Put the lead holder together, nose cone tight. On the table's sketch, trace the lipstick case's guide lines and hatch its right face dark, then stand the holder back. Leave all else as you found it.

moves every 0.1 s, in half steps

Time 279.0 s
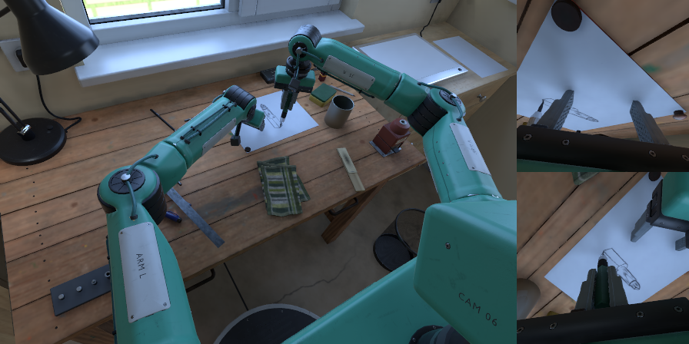C553 R545653428500600500400500502014e628608386 L519672426522582553408500538079e463619316

R507500509
R507500507
R507500507
R505500507
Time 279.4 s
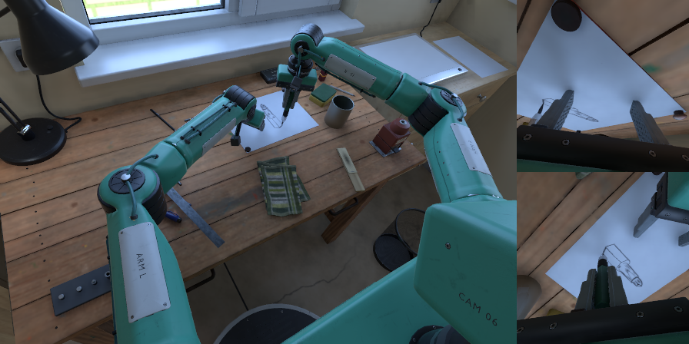C553 R547653430500600500400500502014e628607386 L519672426522582553408500538079e463619316

R503500505
hold
R498496498
R497492495
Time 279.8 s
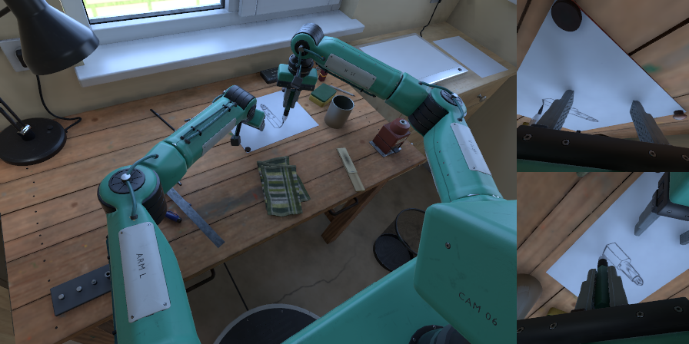C553 R547653430500600500400500502014e628607386 L519672426522582553408500538079e463619316

R491492491
R486496484
R487500482
R490500484
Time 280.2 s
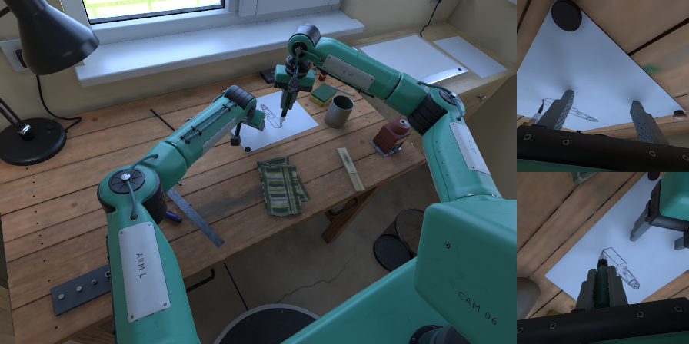C553 R545653428500600500400500502014e627607386 L519672426522582553408500538079e463619316

R495500491
hold
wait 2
R500500498
R500504498
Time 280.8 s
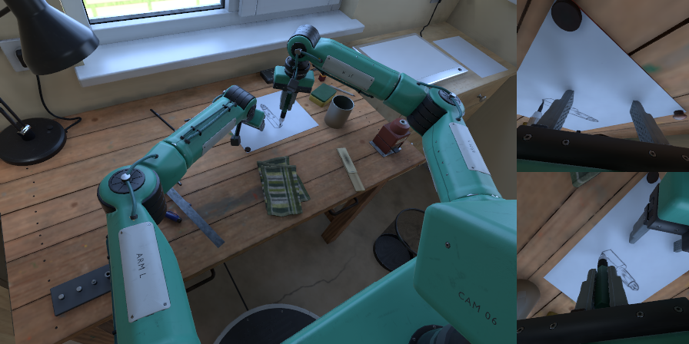C553 R544653427500600500400500502014e627607386 L519672426522582553408500538079e463619316

hold
hold
R502500502
R503500507
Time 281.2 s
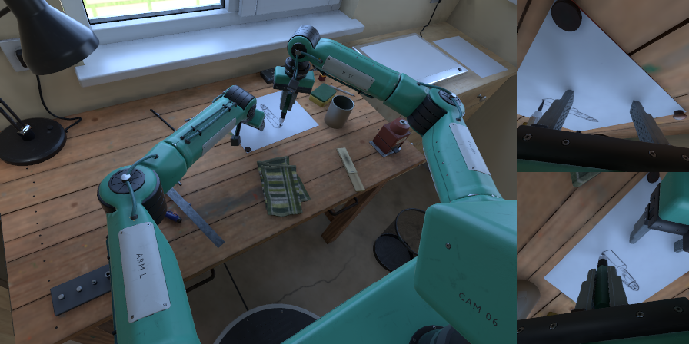C553 R545653427500600500400500502014e627608386 L519672426522582553408500538079e463619316

R505500509
R505500507
R507500507
R507500507
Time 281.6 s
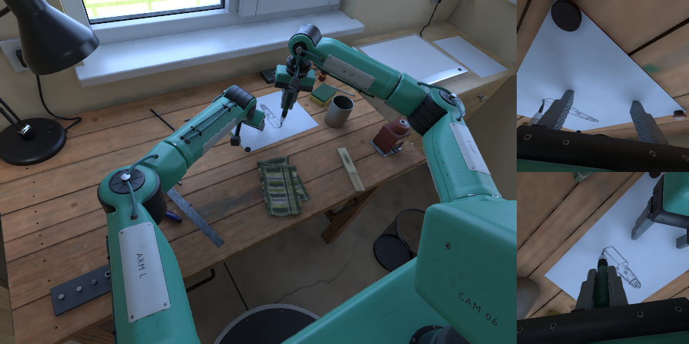C553 R546653429500600500400500502014e628608386 L519672426522582553408500538079e463619316

R507500507
R505500507
hold
hold
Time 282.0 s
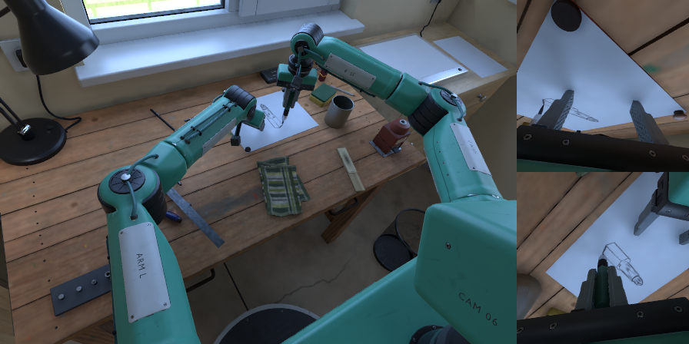C553 R547653430500600500400500502014e628607386 L519672426522582553408500538079e463619316

R498496498
R496492497
R489492490
R485494481
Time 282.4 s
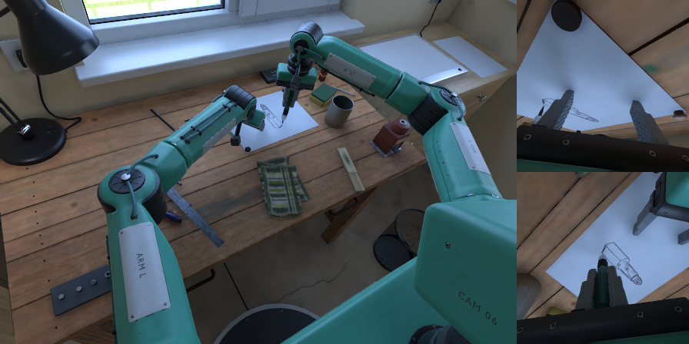C553 R546652430500600500400500502014e627607386 L519672426522582553408500538079e463619316

R487498480
R492500485
R498502490
R499504496
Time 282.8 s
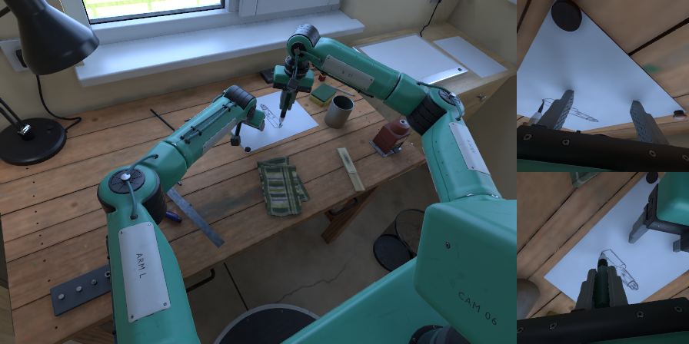C553 R544653427500600500400500502014e627607386 L519672426522582553408500538079e463619316

R500504498
R500502500
R503500505
R505500507
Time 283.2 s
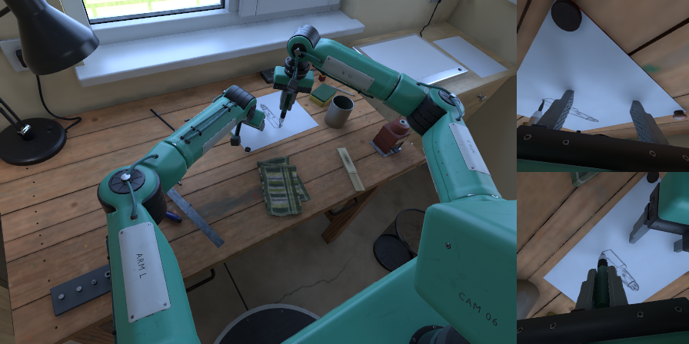C553 R545653427500600500400500502014e627608386 L519672426522582553408500538079e463619316

R505500509
R505502509
R505502507
R505502507
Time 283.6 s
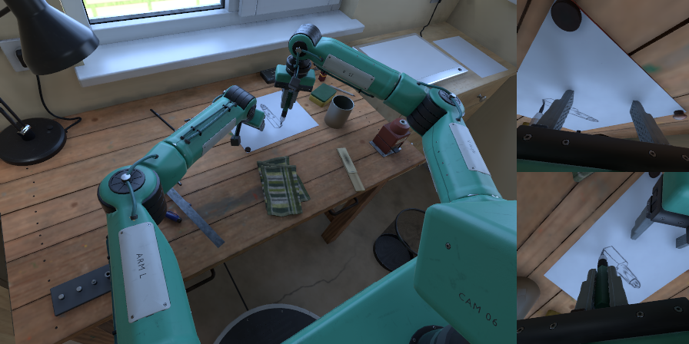C553 R546653429500600500400500502014e627608386 L519672426522582553408500538079e463619316

R505502509
R505502507
R505502505
hold
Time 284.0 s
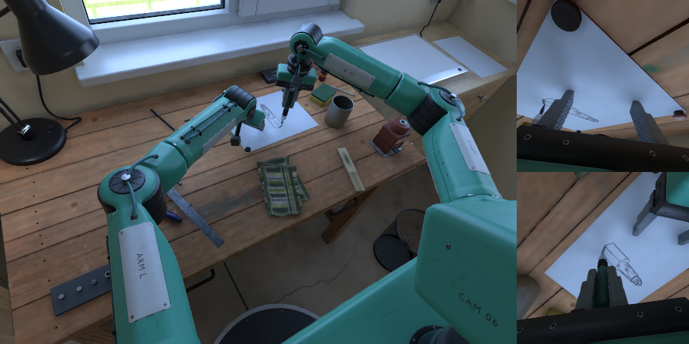C553 R547653431500600500400500502014e628608386 L519672426522582553408500538079e463619316

R500498498
R497494495
R490492488
R485494481
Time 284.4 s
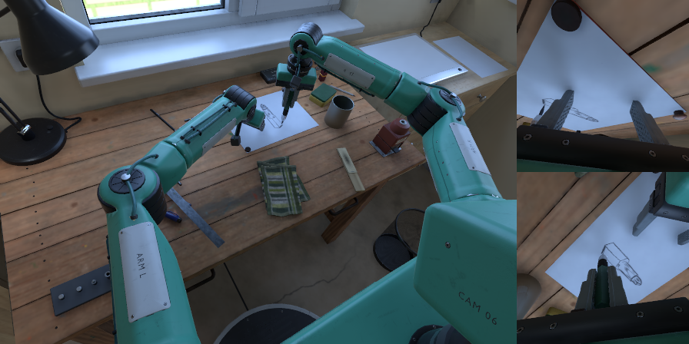C553 R546652430500600500400500502014e627607386 L519672426522582553408500538079e463619316

R489498482
R494500485
R498502490
R499504496
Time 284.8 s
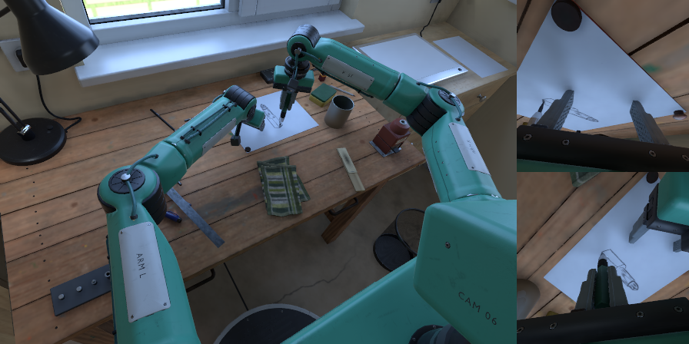C553 R544653427500600500400500502014e627608386 L519672426522582553408500538079e463619316

R498504500
hold
R502502502
R505502507
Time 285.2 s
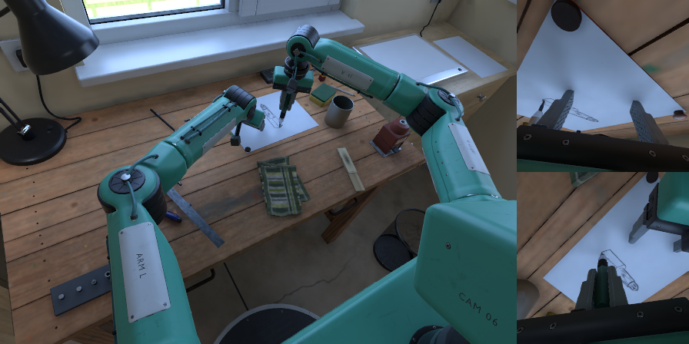C553 R544653427500600500400500502014e627608386 L519672426522582553408500538079e463619316

R509502509
R508502511
R507502509
R505500509
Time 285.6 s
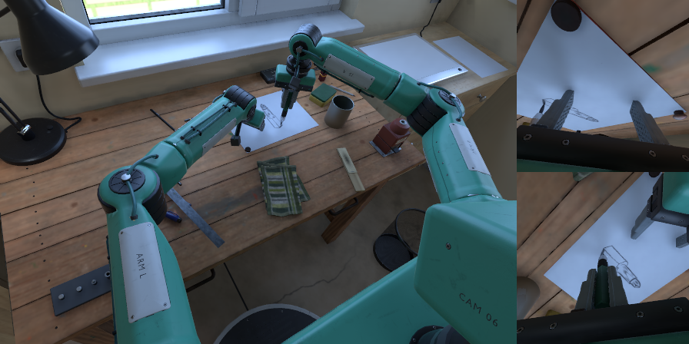C553 R546653429500600500400500502014e627608386 L519672426522582553408500538079e463619316

R507500509
R507500509
hold
hold
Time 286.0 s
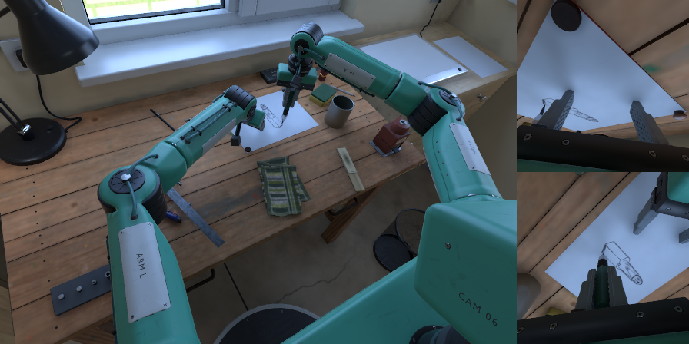C553 R547653431500600500400500502014e628608386 L519672426522582553408500538079e463619316

R498496498
R497494495
R490492488
R485494481
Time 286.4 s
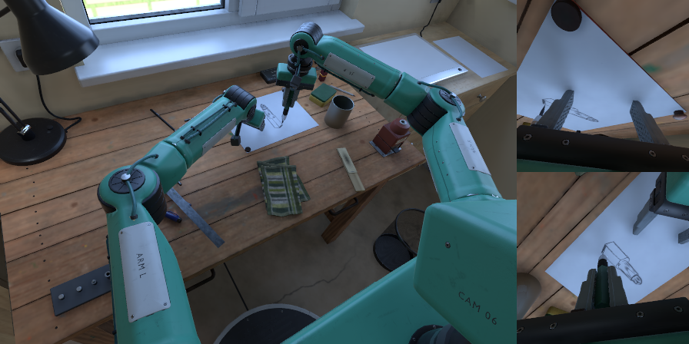C553 R546652430500600500400500502014e627607386 L519672426522582553408500538079e463619316

R487498480
R492502483
R498504490
R499504496
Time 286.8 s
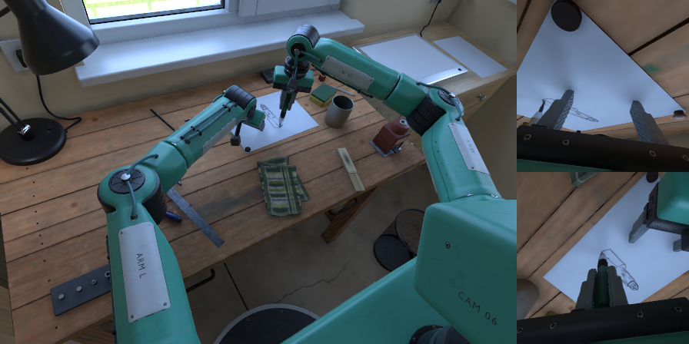C553 R544653427500600500400500502014e627608386 L519672426522582553408500538079e463619316

hold
R500502500
R501502504
R505502507
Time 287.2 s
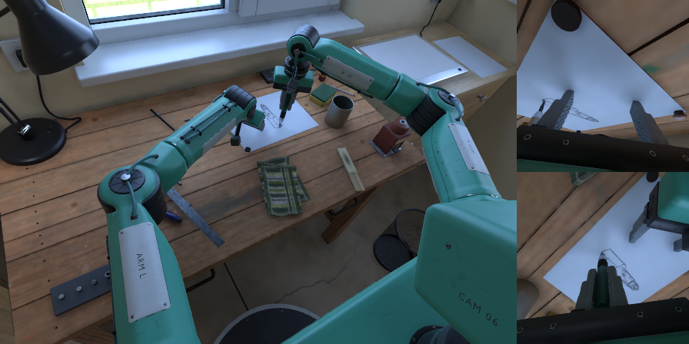C553 R544653428500600500400500502014e627608386 L519672426522582553408500538079e463619316

R507500507
R507500507
R507500509
R507502509
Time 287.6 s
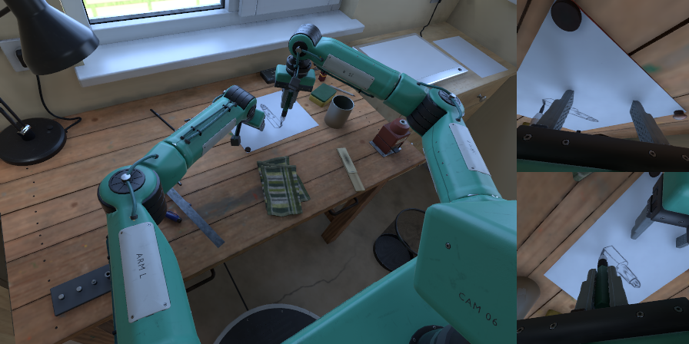C553 R546653429500600500400500502014e627608386 L519672426522582553408500538079e463619316

R505502507
R505502507
hold
hold
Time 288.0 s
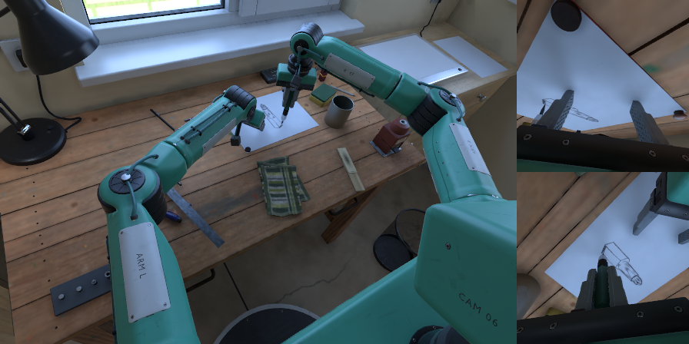C553 R547653431500600500400500502014e628608386 L519672426522582553408500538079e463619316

R500498498
R496494497
R489492490
R484492483
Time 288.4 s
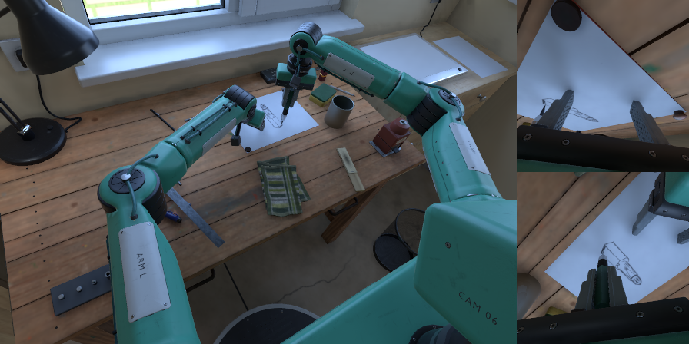C553 R546652430500600500400500502014e627607386 L519672426522582553408500538079e463619316

R487496482
R492500485
R498502490
hold
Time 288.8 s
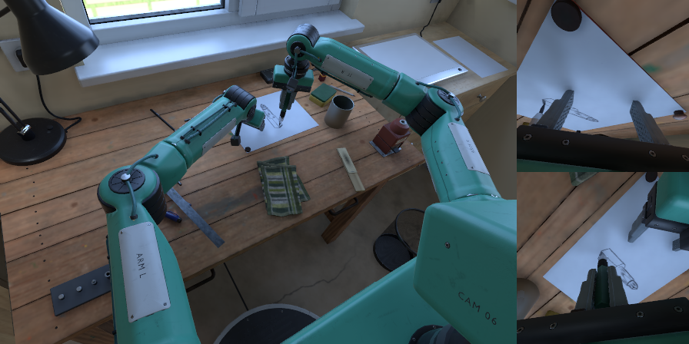C553 R544653427500600500400500502014e627608386 L519672426522582553408500538079e463619316

hold
hold
R498502498
R498504498
hold
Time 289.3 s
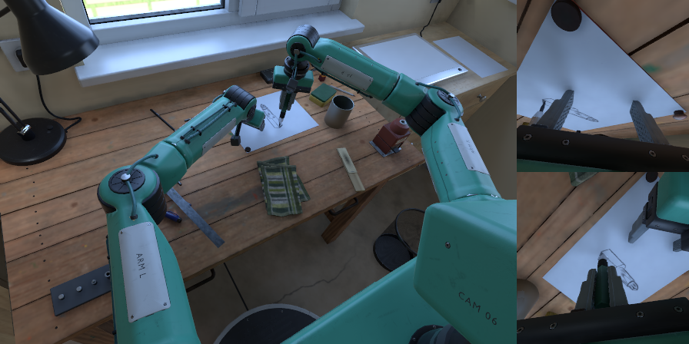C553 R544653427500600500400500502014e627608386 L519672426522582553408500538079e463619316

R500502500
R503502505
R505502507
R507502509
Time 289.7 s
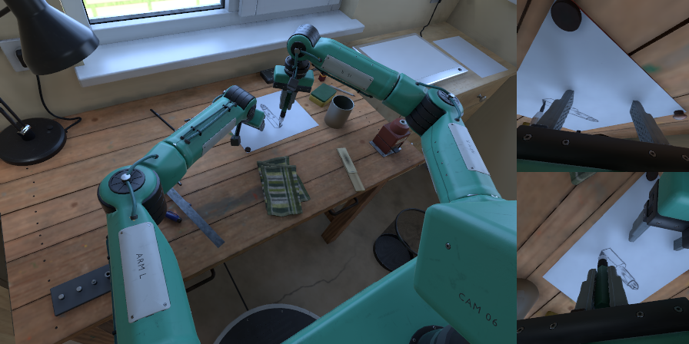C553 R544653428500600500400500502014e627608386 L519672426522582553408500538079e463619316

R507502509
R507502509
R507502509
R509502509
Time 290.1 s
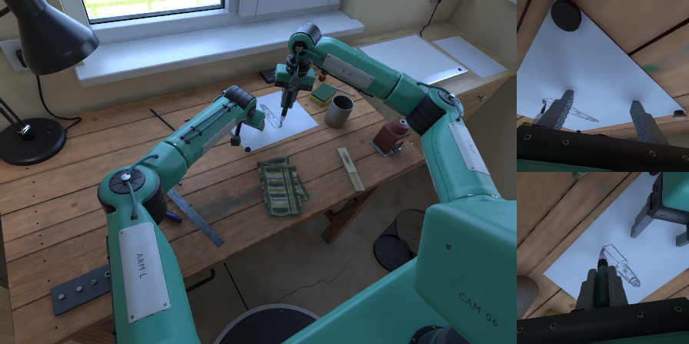C553 R546653430500600500400500502014e627608386 L519672426522582553408500538079e463619316

R507502507
hold
hold
R500498500
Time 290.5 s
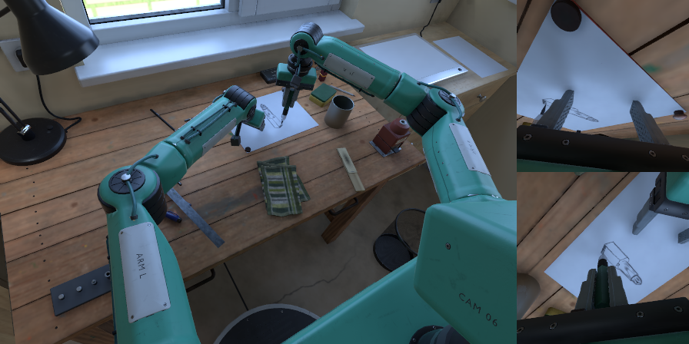C553 R547653431500600500400500502014e627608386 L519672426522582553408500538079e463619316

R498494498
R492494489
R485494481
R485498481
